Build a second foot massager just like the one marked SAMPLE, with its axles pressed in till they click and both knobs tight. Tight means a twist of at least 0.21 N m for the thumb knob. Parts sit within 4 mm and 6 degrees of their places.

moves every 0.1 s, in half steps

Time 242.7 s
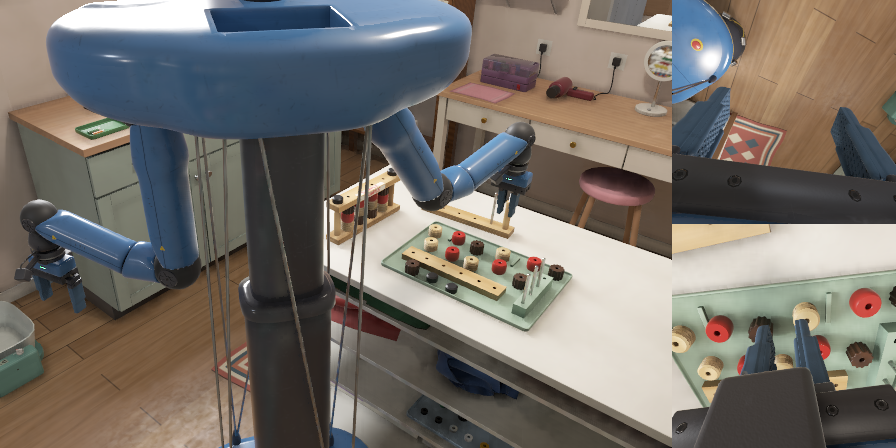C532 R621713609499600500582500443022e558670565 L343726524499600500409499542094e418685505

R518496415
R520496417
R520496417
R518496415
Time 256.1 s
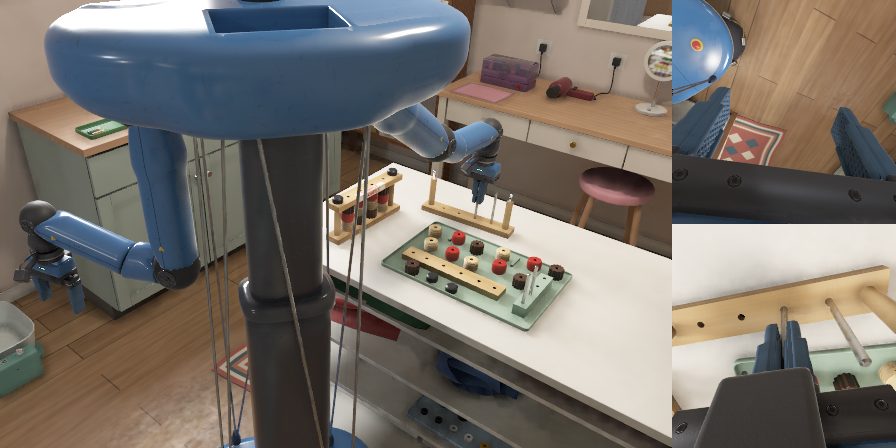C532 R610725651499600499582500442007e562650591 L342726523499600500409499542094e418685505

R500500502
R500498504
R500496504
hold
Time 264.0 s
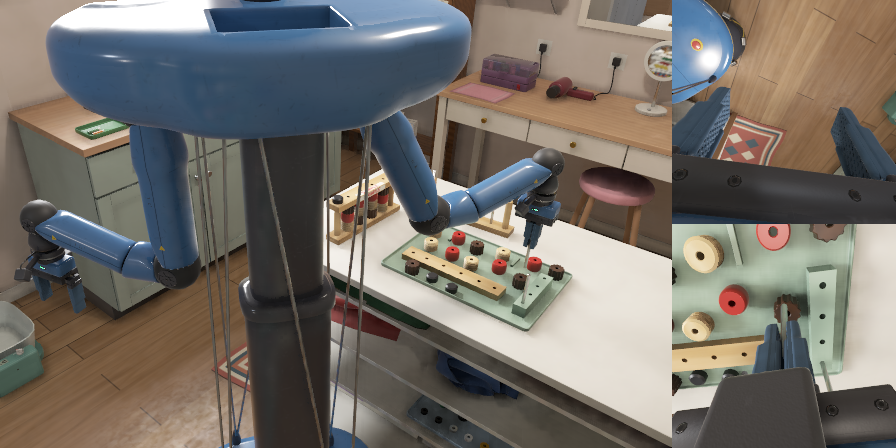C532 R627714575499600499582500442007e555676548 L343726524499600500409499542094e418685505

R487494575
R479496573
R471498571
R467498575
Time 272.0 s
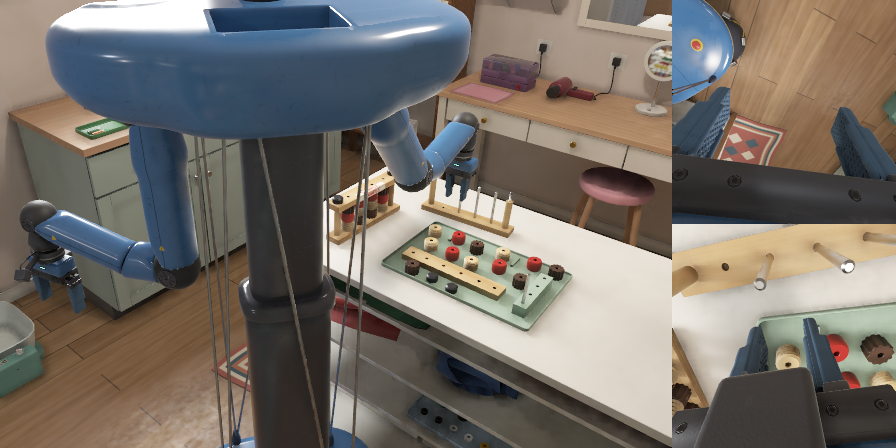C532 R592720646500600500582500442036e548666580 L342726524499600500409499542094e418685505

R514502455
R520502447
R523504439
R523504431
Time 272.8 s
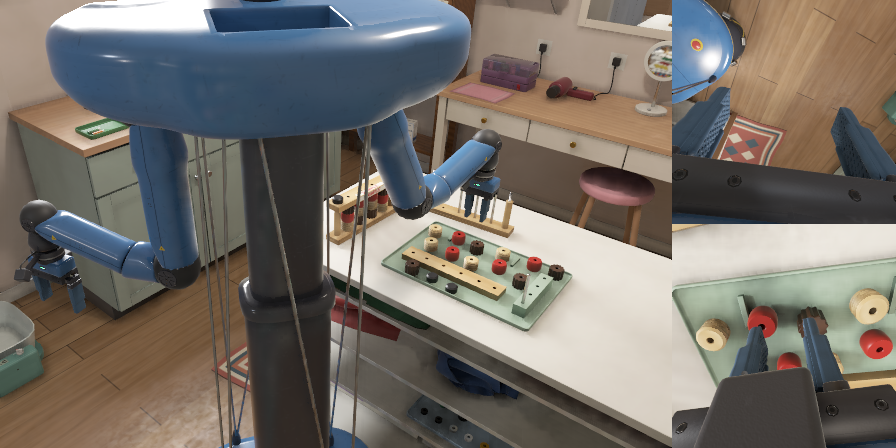C532 R603722617500600500582500442036e546676563 L343726524499600500409499542094e418685505

R532508419
R534506419
R536502417
R534502415
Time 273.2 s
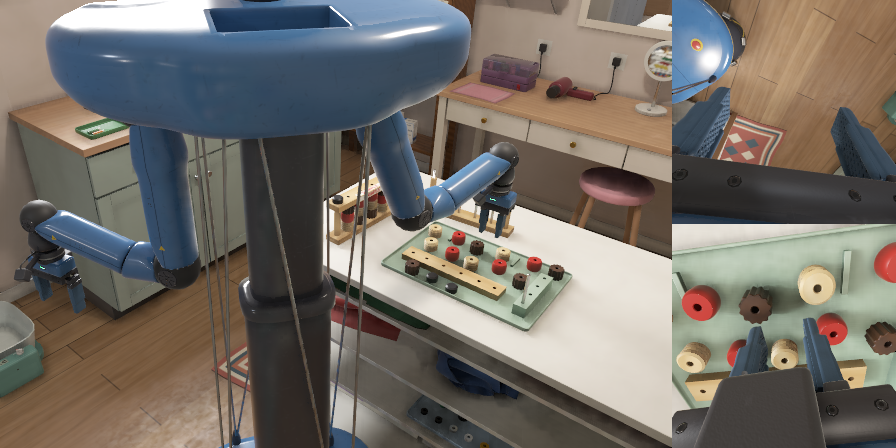C532 R610723599500600500582500442036e546678554 L343726524499600500409499542094e418685505

R530502415
R528504415
R530500417
R530500419
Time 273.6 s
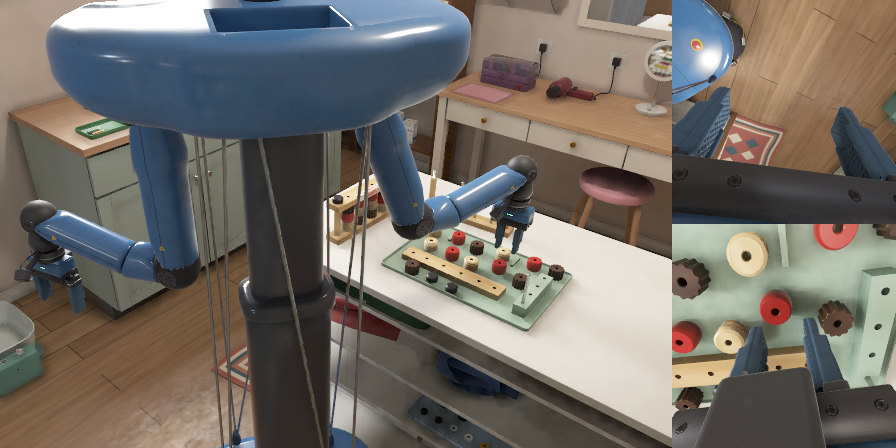C532 R616723580500600500582500442036e546680547 L343726524499600500409499542094e418685505

R526502419
R524502421
R523502429
R523500439
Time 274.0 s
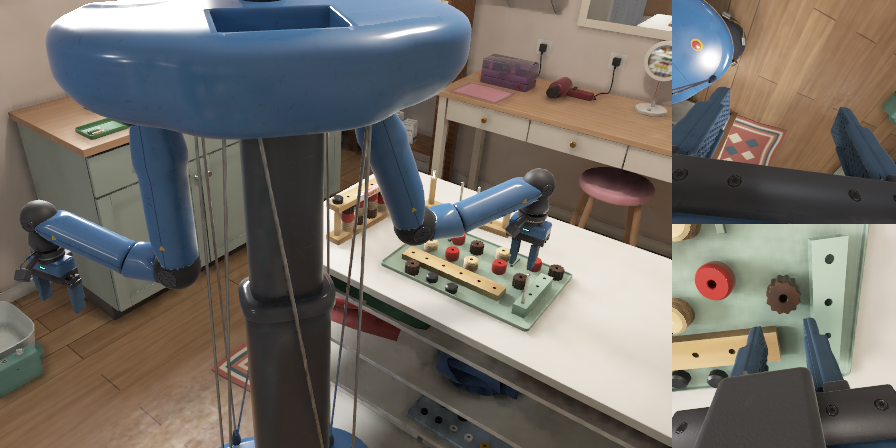C532 R622724563500600500582500442036e547680542 L343726524499600500409499542094e418685505

R520498451
R516498459
R509500468
R505502474
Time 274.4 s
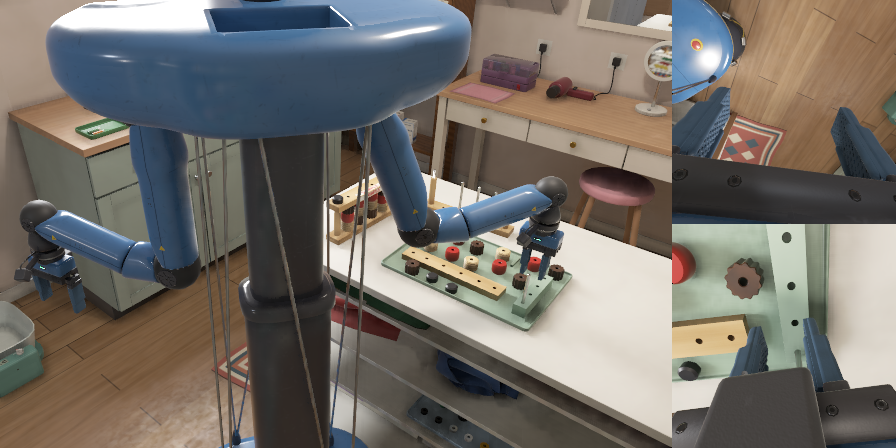C532 R625724554500600500582500442036e548680540 L343726524499600500409499542094e418685505

R499504478
R491504482
R485506481
R483508477
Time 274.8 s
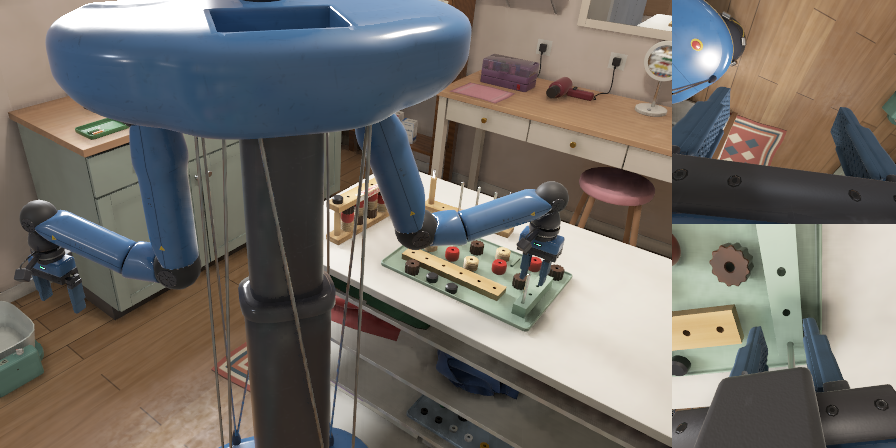C532 R624725549500600499582500442036e546680538 L343726524499600500409499542094e418685505

R481508473
R479508471
R481506475
R483506479
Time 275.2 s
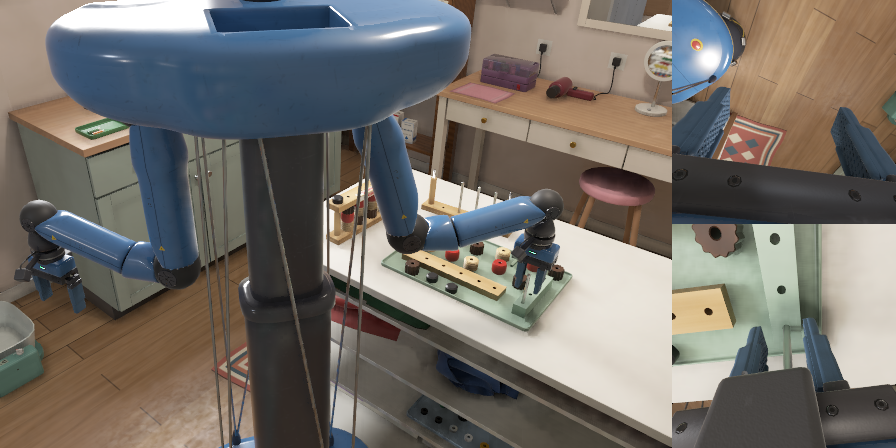C532 R619727543500600500582500442036e541682536 L343726524499600500409499542094e418685505

R489502485
R494502492
hold
R500500500
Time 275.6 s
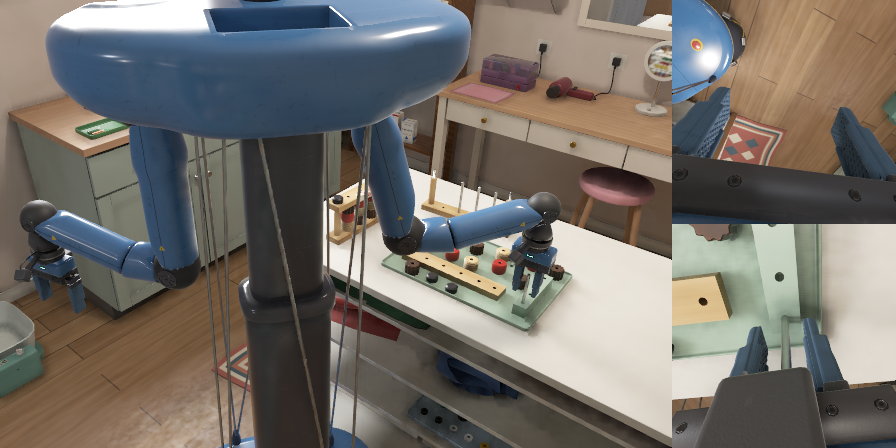C532 R618727541500600499582500442036e540682536 L343726524499600500409499542094e418685505

hold
hold
R500500500500500500464
hold
R502498498
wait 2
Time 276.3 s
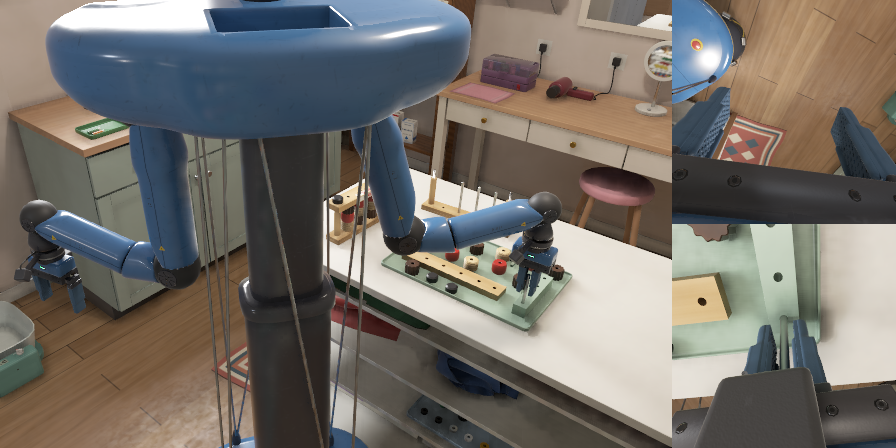C532 R618727541500600499582500442011e540682536 L343726524499600500409499542094e418685505

hold
hold
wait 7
R500496500
R500490500
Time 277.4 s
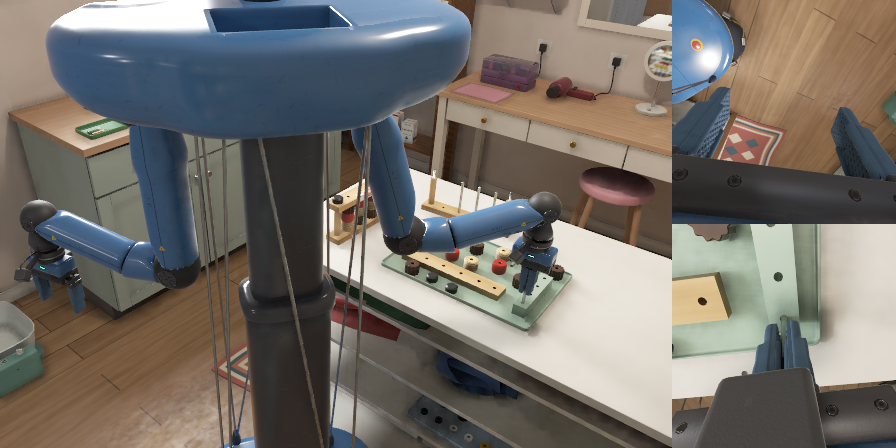C532 R618727541500600499582500442007e540682536 L343726524499600500409499542094e418685505

R500480500
R498472500
R498468500
R500468502
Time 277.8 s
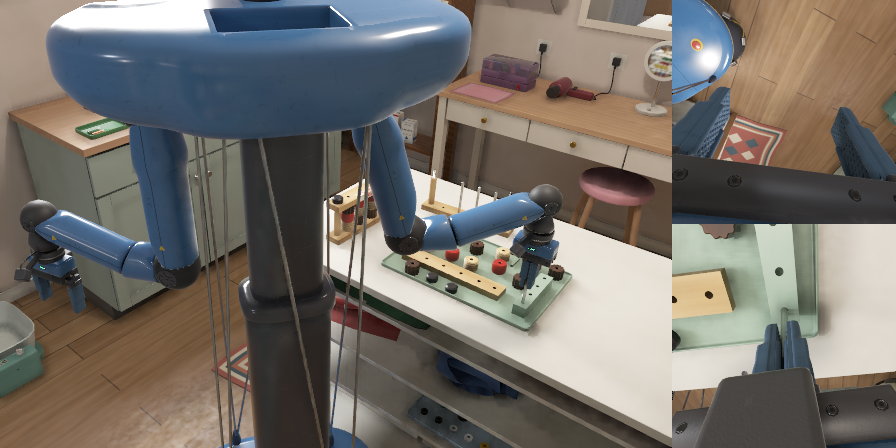C532 R618721541500600499582500442007e541682536 L343726524499600500409499542094e418685505

R500476504
R502484506
R505490516
R511492527
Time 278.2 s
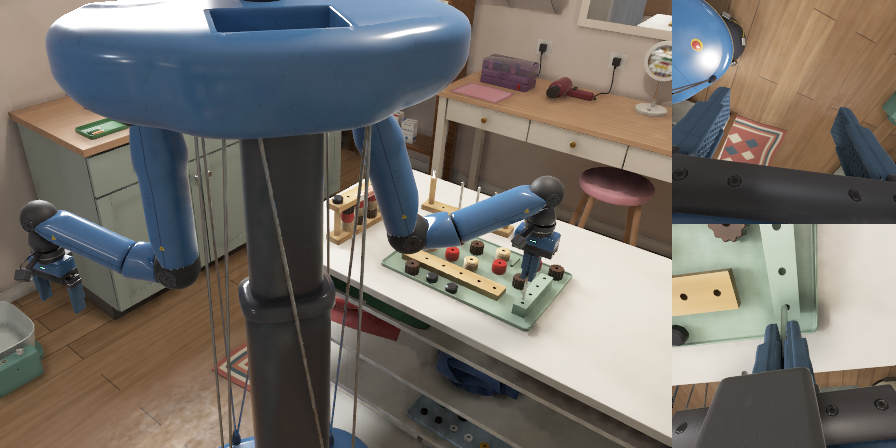C532 R618717543500600499582500442007e543682537 L343726524499600500409499542094e418685505

R514494541
R518496553
R519494567
R519492577
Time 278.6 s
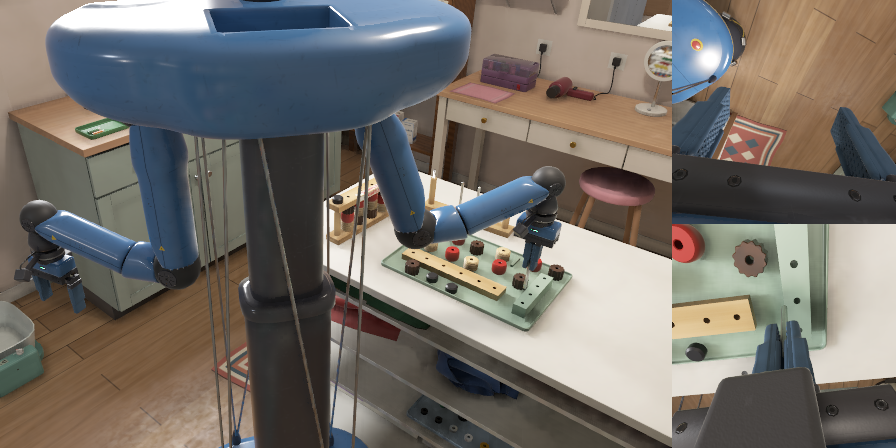C532 R622716554500600499582500442007e547680540 L343726524499600500409499542094e418685505

R510492583
R500494582
R495494578
R489494572
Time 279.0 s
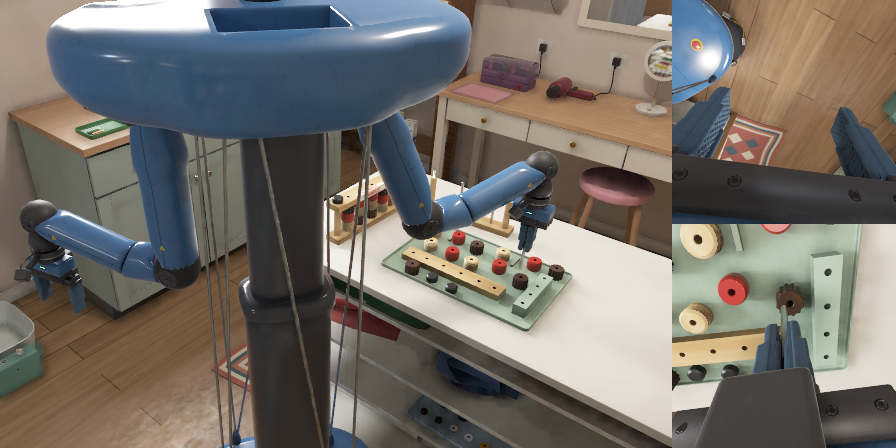C532 R623715573500600499582500442007e551678547 L343726524499600500409499542094e418685505

R481496569
R471498569
R467500573
R465500577
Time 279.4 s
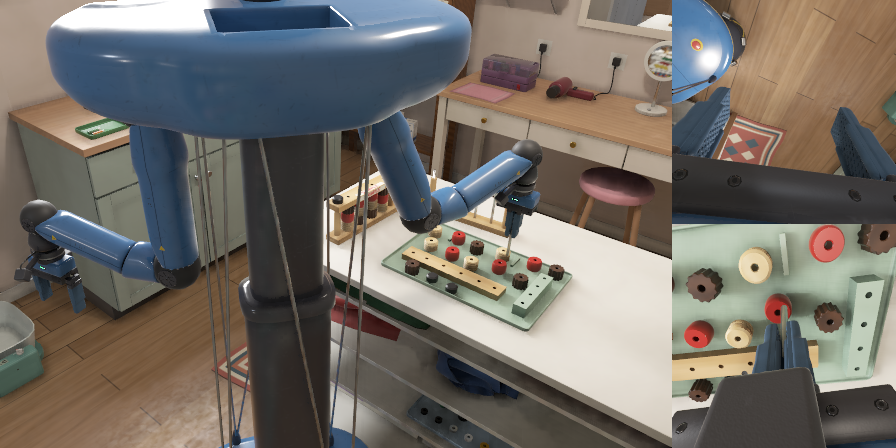C532 R618714588500600499582499442007e550677552 L343726524499600500409499542094e418685505

R461502576
R459500574
R461498576
R462498580
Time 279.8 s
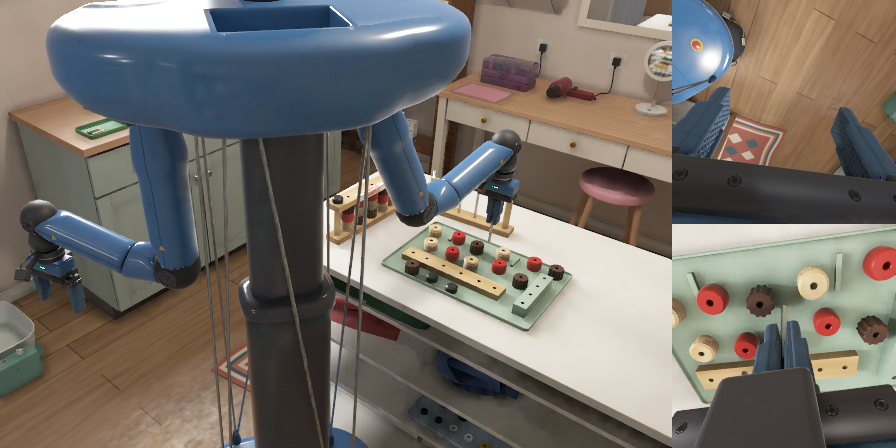C532 R609715606500600499582499442007e548676559 L343726524499600500409499542094e418685505

R460498580
R458500578
R459498576
R461496576
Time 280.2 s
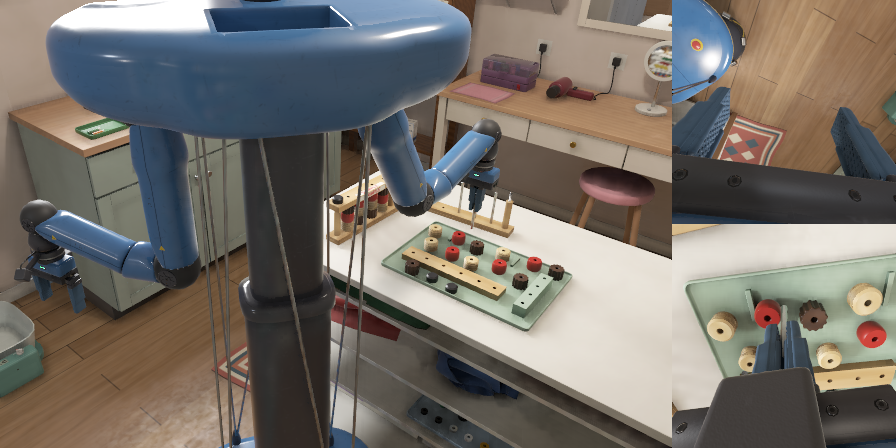C532 R600715623500600499582499442007e547674567 L343726524499600500409499542094e418685505

R462496578
R460498578
R460498578
R465500575
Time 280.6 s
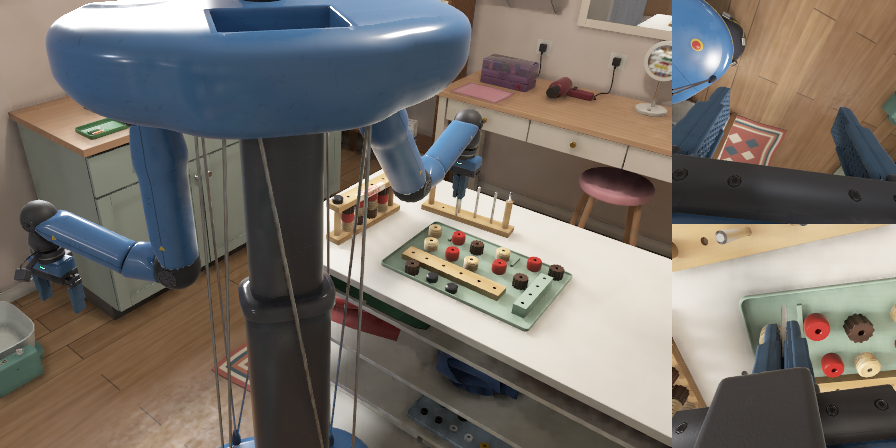C532 R591714641500600499581499442007e547669577 L343726524499600500409499542094e418685505

R471500565
R477500557
R486504551
R492510548
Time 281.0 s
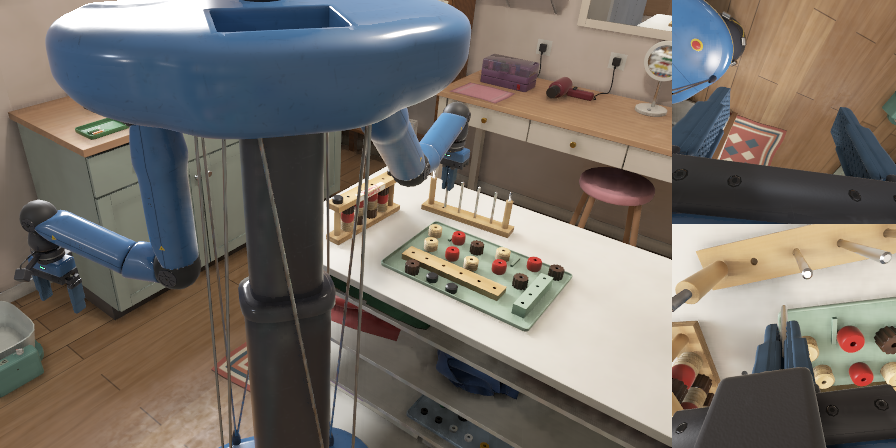C532 R586715654500600499581500442007e547663586 L343726524499600500409499542094e418685505

R498512546
R506514542
R508514534
R509514526
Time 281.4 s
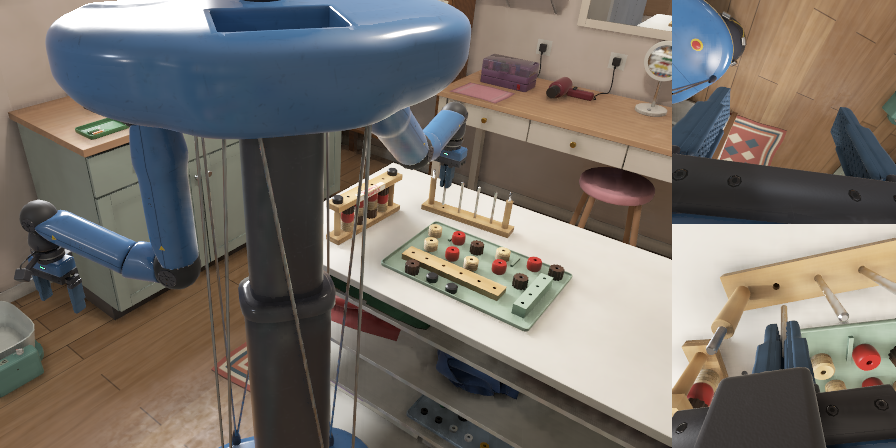C532 R587719663500600499581500442007e549655594 L343726524499600500409499542094e418685505

R509514520
R507512518
R505508514
R504504508
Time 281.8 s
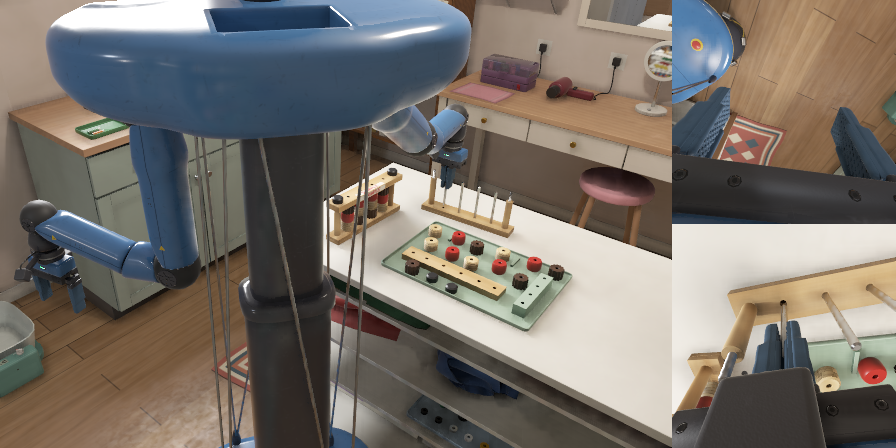C532 R588721668500600499582500442007e552649599 L343726524499600500409499542094e418685505

hold
hold
hold
R498500500
hold
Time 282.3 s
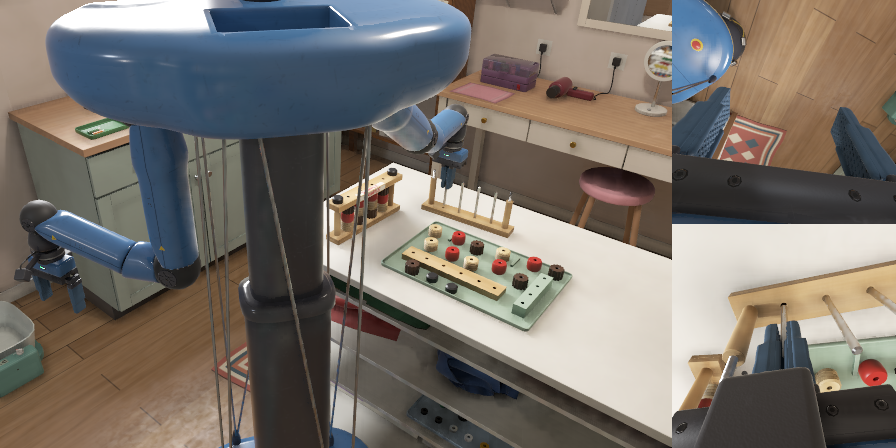C532 R589722668500600499582500442007e552648599 L343726524499600500409499542094e418685505

R498500498
hold
R500502498
R500504500
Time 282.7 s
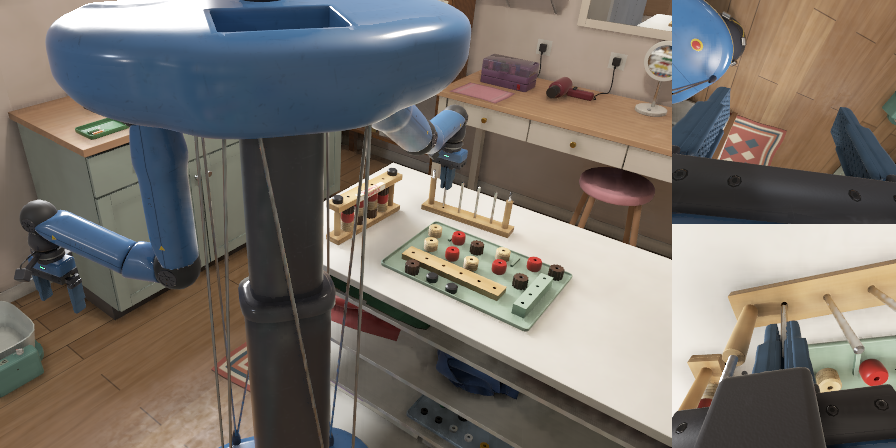C532 R588722668500600499582500442007e552649599 L343726524499600500409499542094e418685505

R500506500
R500506500
R500504500
R500504500
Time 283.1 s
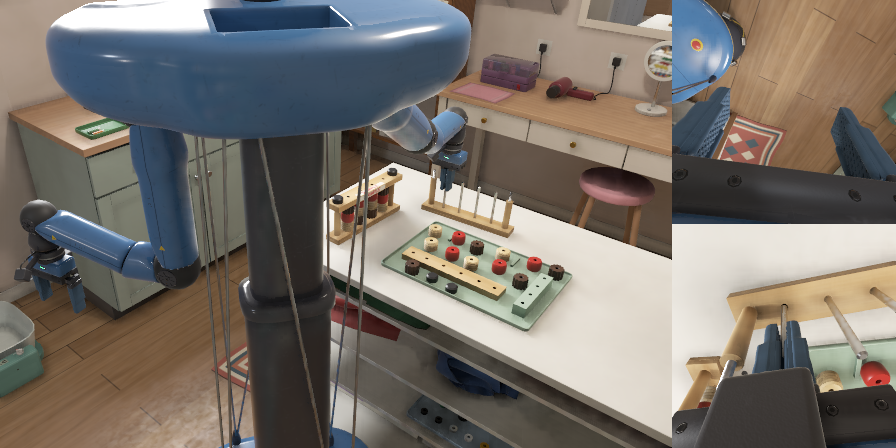C532 R588724668500600499582500442007e552648599 L343726524499600500409499542094e418685505

R500506500
R500506500
R500506500
R500508498
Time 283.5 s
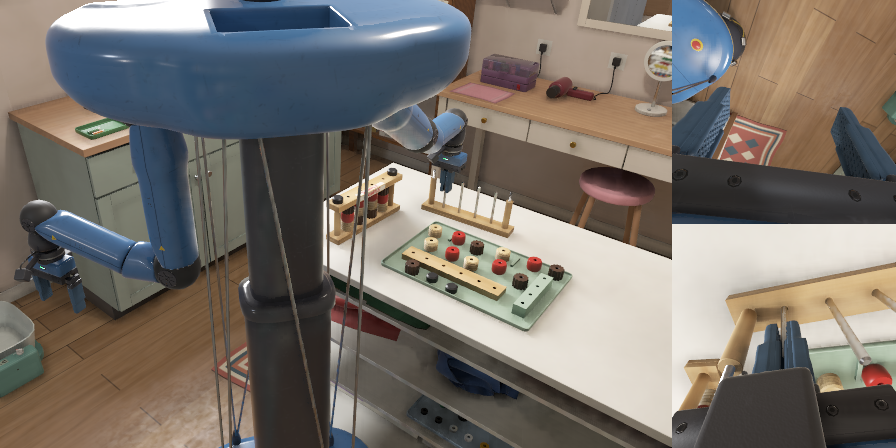C532 R588725668500600499582500442007e552648599 L343726524499600500409499542094e418685505

R500510498
R500508498
R498510500
R498514500
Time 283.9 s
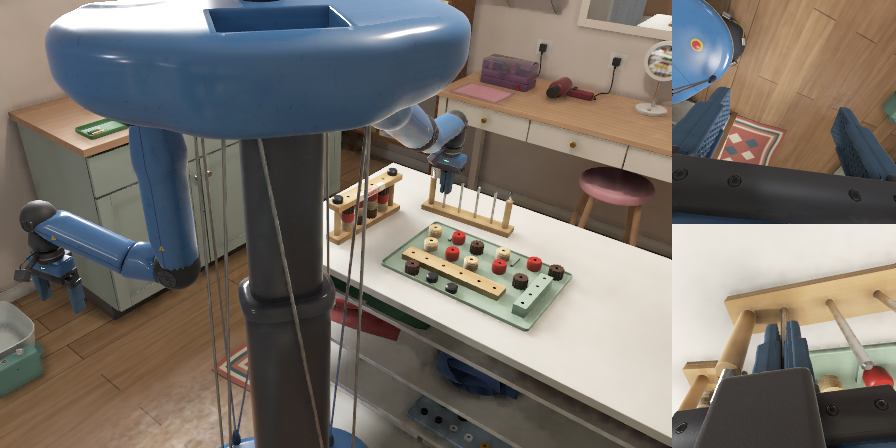C532 R588726668500600499582500442007e552646600 L342726523499600500409499542094e418685505

R498516500
R498518500
hold
hold
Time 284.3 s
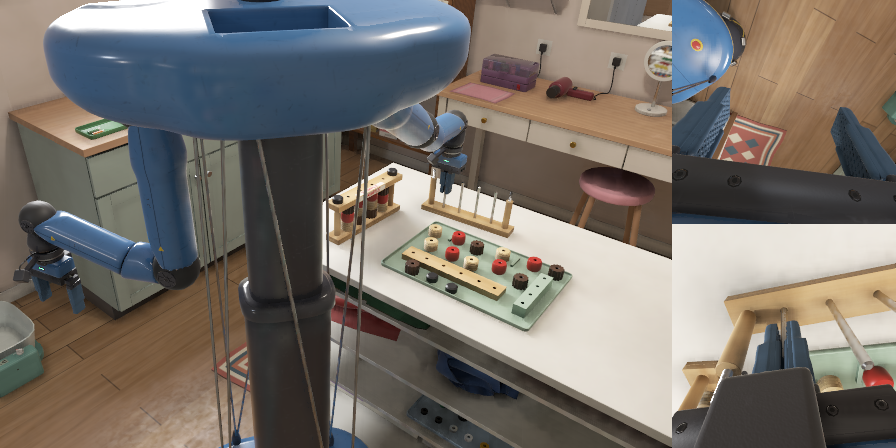C532 R588726668500600499582500442007e553645601 L342726523499600500409499542094e418685505

R498516498
R500514498
R500510498
R500504500
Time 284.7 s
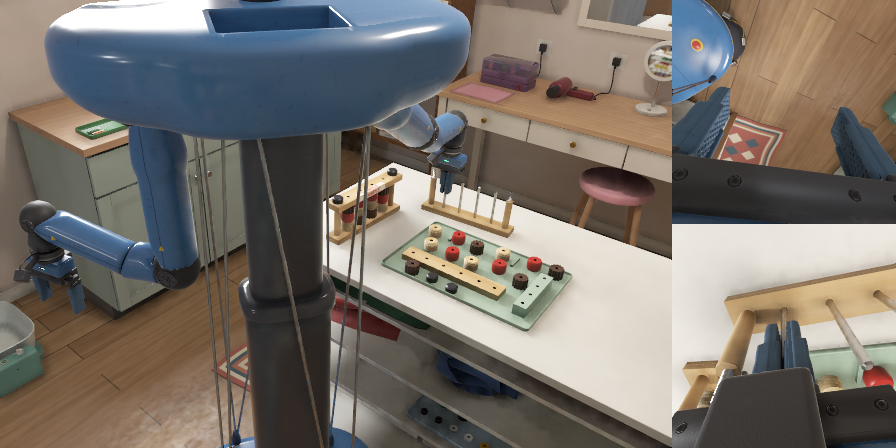C532 R588726668500600499582500442007e553646600 L342726523499600500409499542094e418685505

R500500500
R500496500
R500494500
R498492500
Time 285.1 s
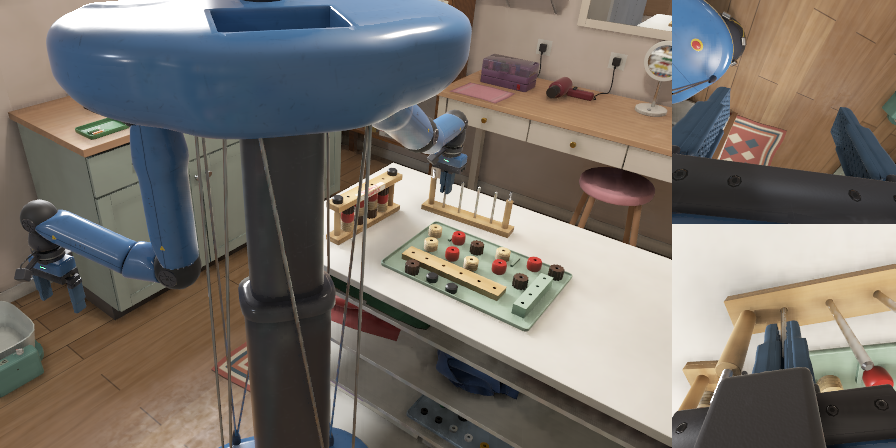C532 R588726668500600499582500442007e552648599 L343726524499600500409499542094e418685505

hold
hold
hold
R500500500498500500515
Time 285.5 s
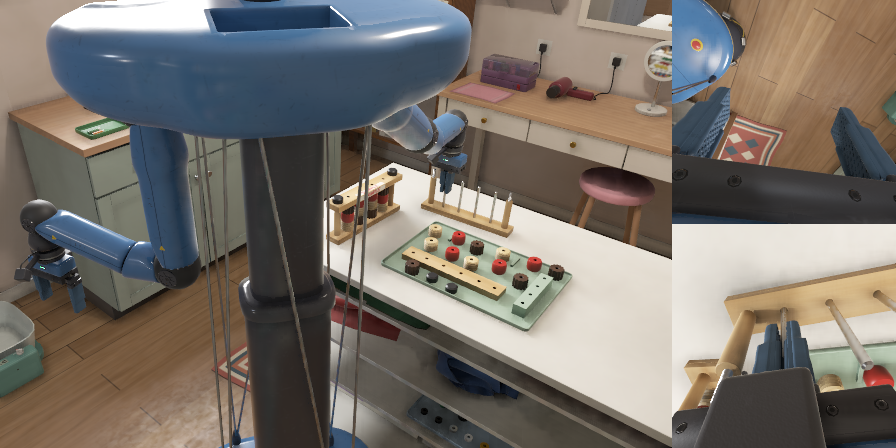C532 R588726668499600500582501442007e552648599 L343726524499600500409499542094e418685505

R500504498
R500504498
hold
R500502498500500500500
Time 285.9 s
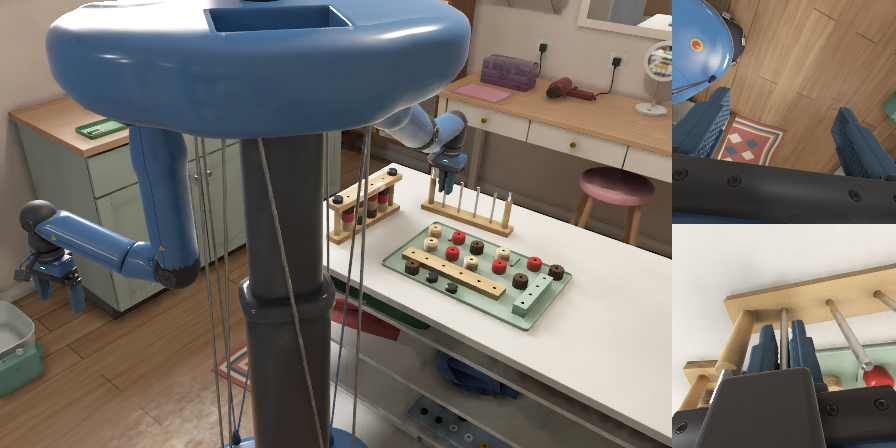C532 R588726668499600499582500442021e552646600 L342726524499600500409499542094e418685505

hold
hold
hold
hold
hold
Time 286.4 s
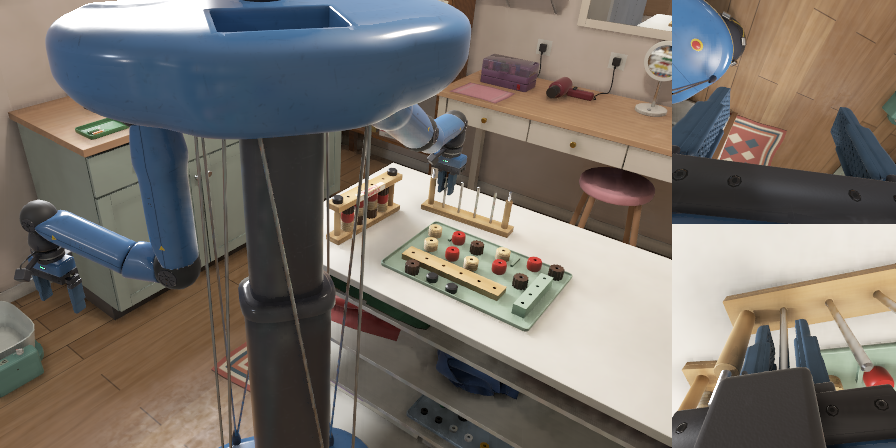C532 R588726668500600499582500442022e552647600 L343726524499600500409499542094e418685505

R498496496
R494494490
R491492484
R487486479
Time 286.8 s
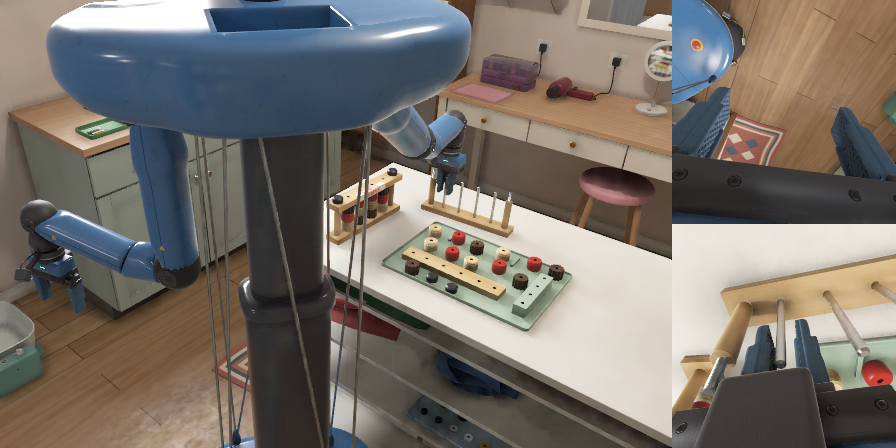C532 R587725665500600499582500442022e551652597 L343726524499600500409499542094e418685505

R481482473
R479478469
R478474465
R476472465
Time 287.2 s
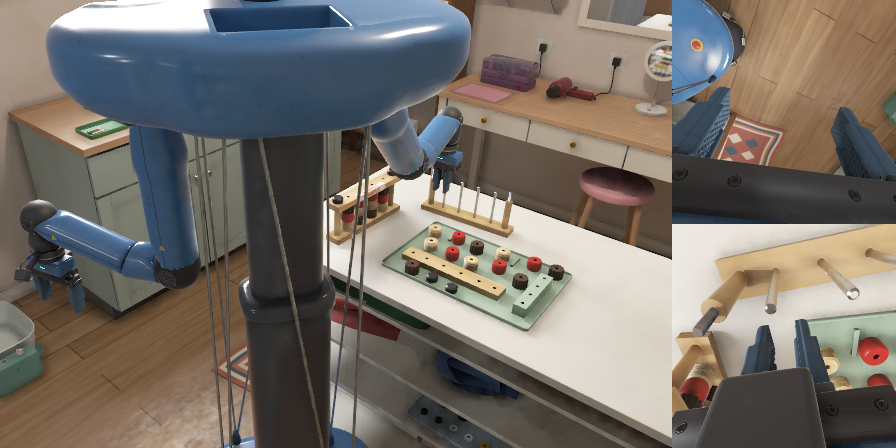C532 R582719658500600500582500442022e546661589 L343726524499600500409499542094e418685505

R477478467
R483482475
R489490483
R492496490
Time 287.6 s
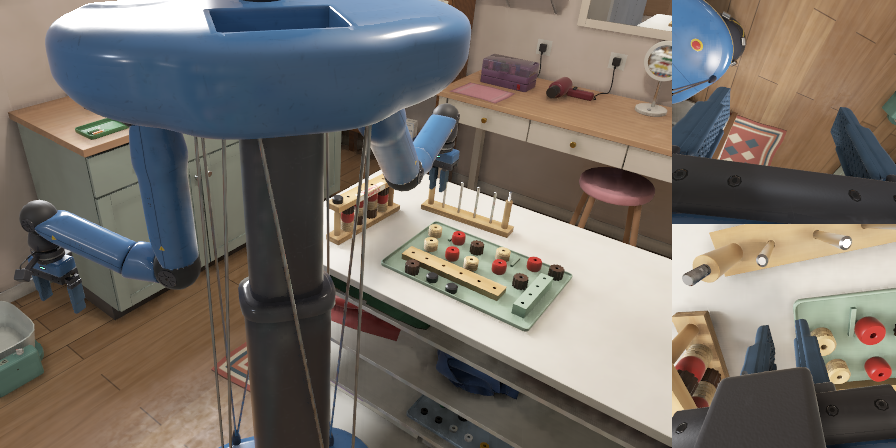C532 R578716653500600499582500442022e543667583 L343726524499600500409499542094e418685505

hold
R500498498
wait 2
R500500500
R500508500 L500508500
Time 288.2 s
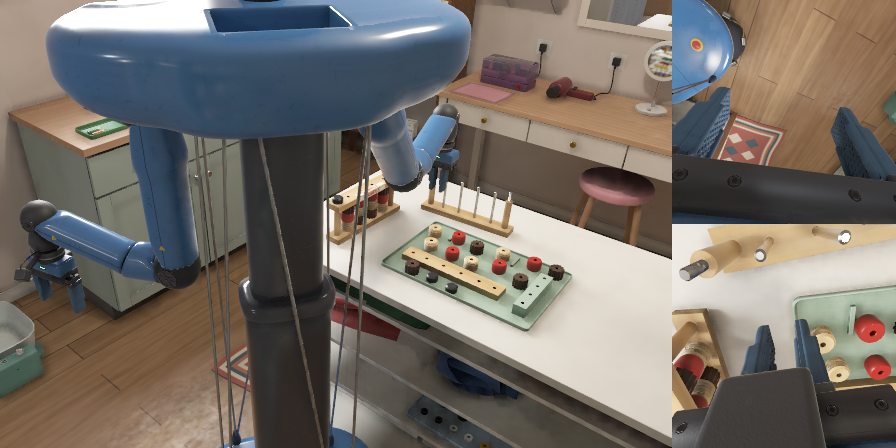C532 R578716653499600499582500442022e542667583 L343726524499600500409499542094e418685505

R500520500e500518500 L500520500e500518500
R500526500e500528500 L500526500e500528500
R500516500 L500516500
hold
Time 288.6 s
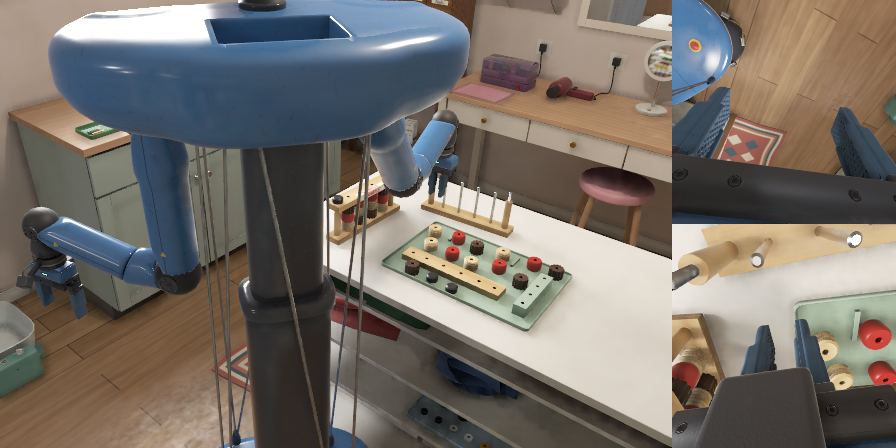C532 R578720653499600499582500442022e542671583 L343730524499600500409499542094e418689505

R500500500
hold
hold
hold
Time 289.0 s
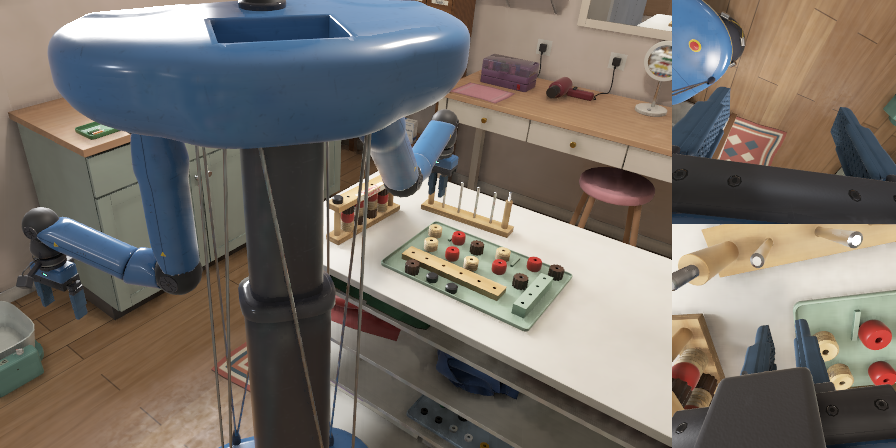C532 R578720653499600499582500442022e542671583 L343730524499600500409499542094e418689505

R500500498500496500534
R500500496500492500500
R500502494500486500500
R498504490500480500500
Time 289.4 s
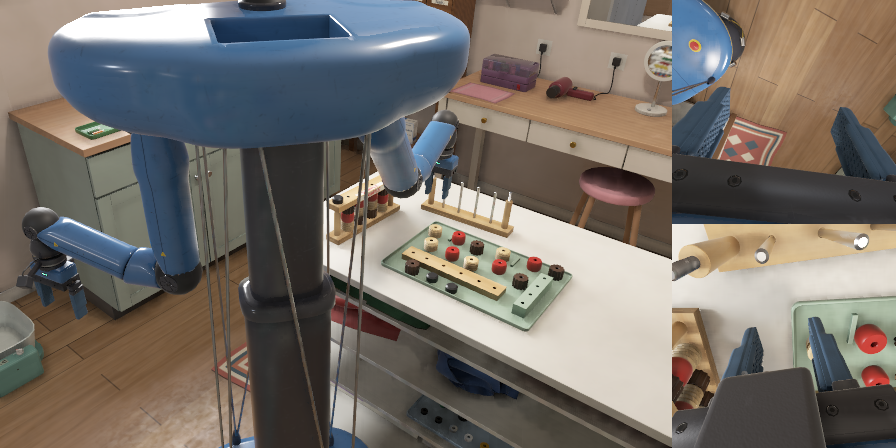C532 R578721652500600499586500449052e542671582 L343730524499600500409499542094e418689505

R499506484500474500500
R499508482500468500500
R499508482500464500500
R499510480500464500500
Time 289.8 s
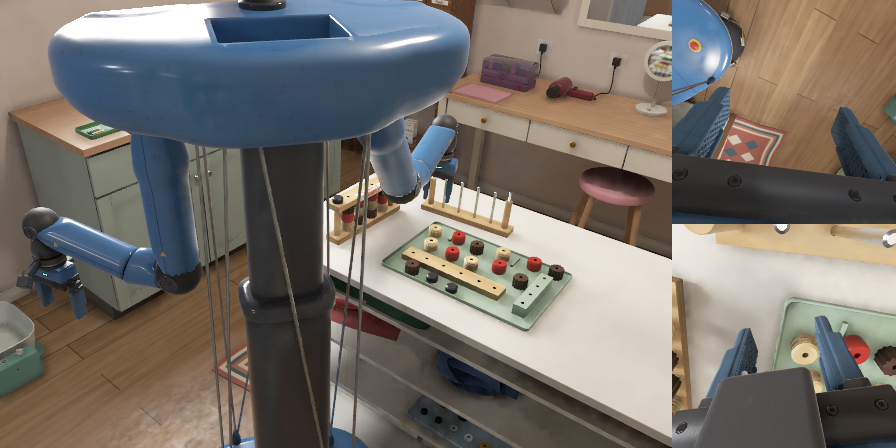C532 R578723648500600499596500472056e541673579 L343730524499600500409499542094e418689505

R499508482500464500500
R499508482500462500500
R499508480500462500500
R499508480500464500500
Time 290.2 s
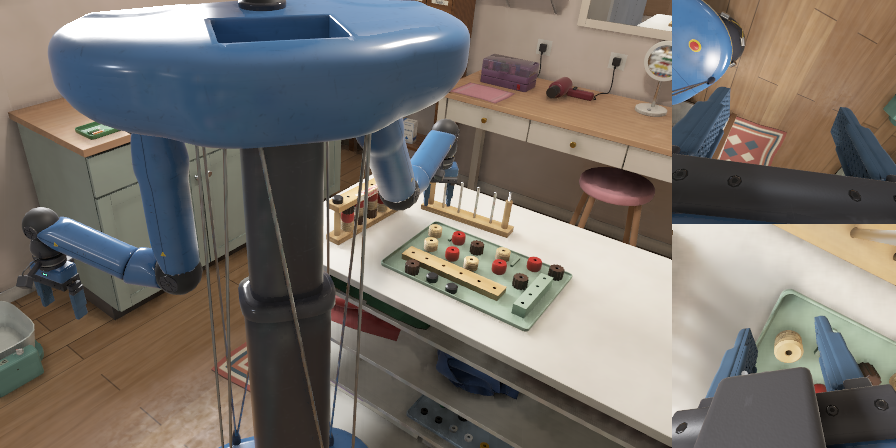C532 R578724644500600499600500501056e540676575 L343730524499600500409499542094e418689505

R497508480500464500500
R497508480500464500500
R497510482500464500500
R497510482500464500500
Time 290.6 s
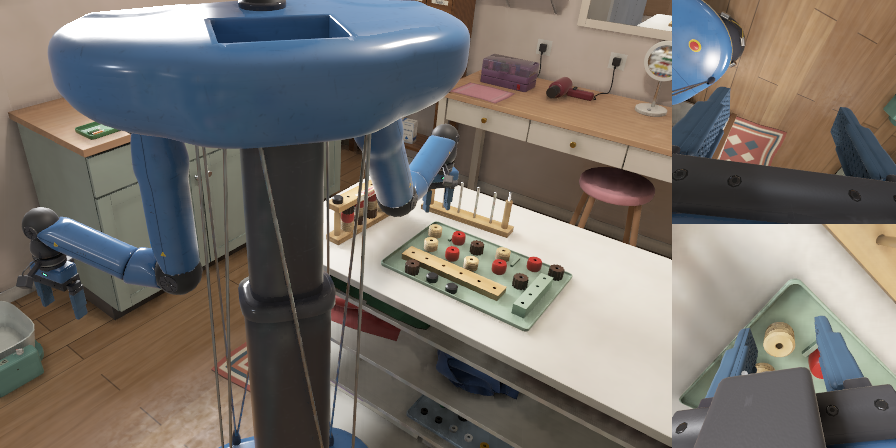C532 R578727639500600499596500529056e539678572 L343730524499600500409499542094e418689505

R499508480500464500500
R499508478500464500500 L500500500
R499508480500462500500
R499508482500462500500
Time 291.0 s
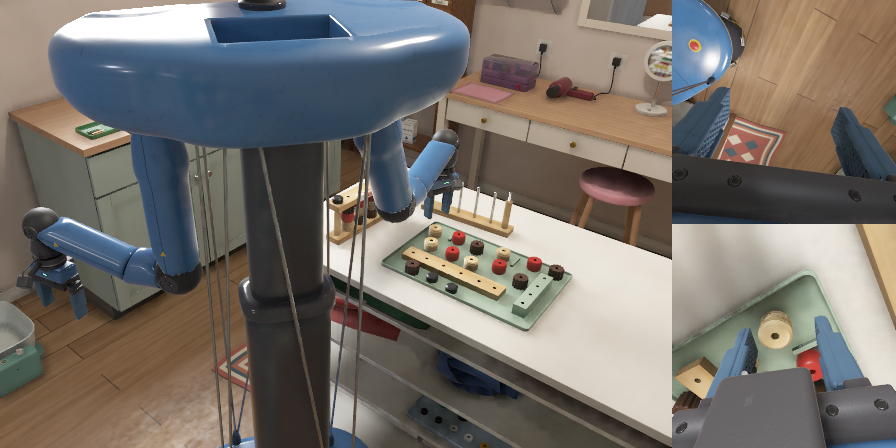C532 R578728635500600500584500555056e537680568 L343730524499600500409499542094e418689505

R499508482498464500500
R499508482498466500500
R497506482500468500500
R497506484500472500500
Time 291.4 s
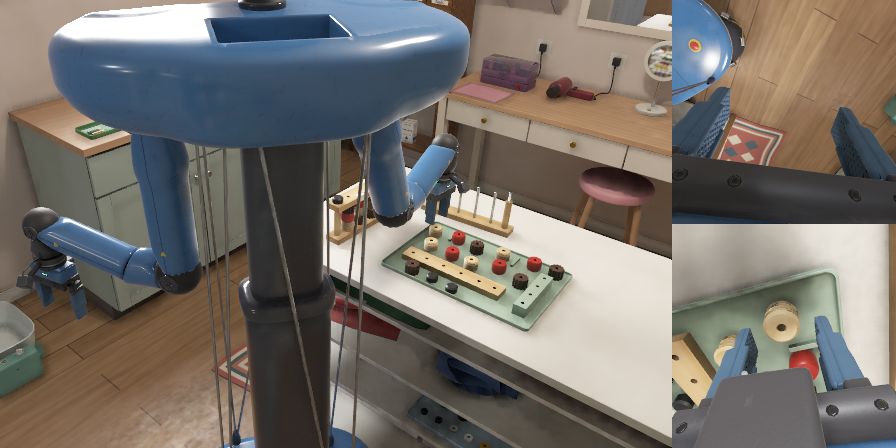C532 R577730631500600499567500575056e536682565 L343730524499600500409499542094e418689505

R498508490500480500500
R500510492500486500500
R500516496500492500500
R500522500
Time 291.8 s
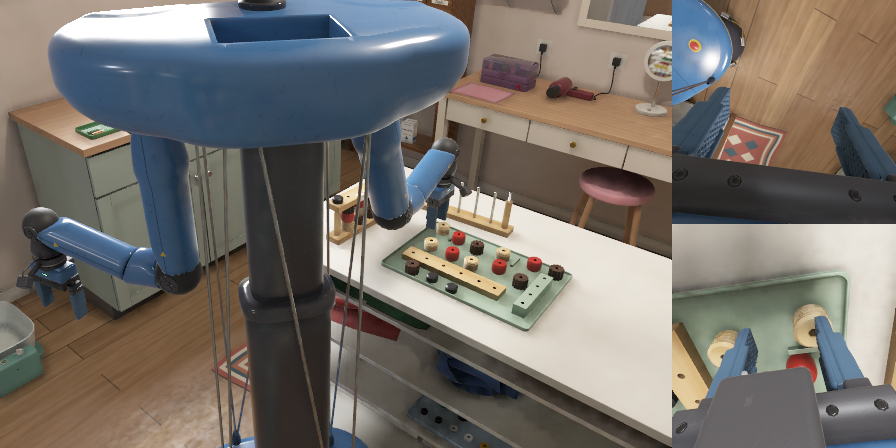C532 R577733630501600499559500580056e535682563 L343730524499600500409499542094e418689505

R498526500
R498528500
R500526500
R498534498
